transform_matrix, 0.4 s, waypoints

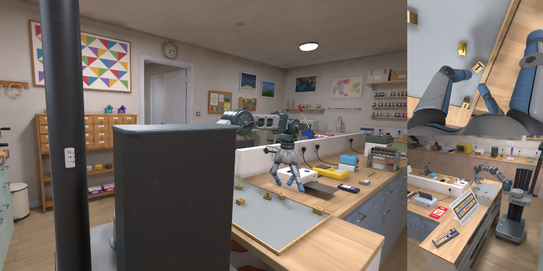R 20 -662 95, 0 0 -100, -47 -88 0, 26, tips 0 -22 157, 124 0 138, 0 22 157, -124 0 138. Base. Camera -465 185 417, 79 -60 -13, -60 -80 3
matrix: 0.880 -0.475 0.002 0.020 -0.475 -0.880 -0.003 -0.662 0.003 0.002 -1.000 0.095; gripper: 0.026; thumb: 0.000 -0.022 0.157; index: 0.124 0.000 0.138; middle: 0.000 0.022 0.157; ring: -0.124 0.000 0.138
base: 0.000 0.000 0.000

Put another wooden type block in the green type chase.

matrix: 0.880 -0.474 0.002 0.029 -0.474 -0.880 -0.003 -0.668 0.003 0.002 -1.000 0.067; gripper: 0.025; middle: 0.000 0.023 0.157
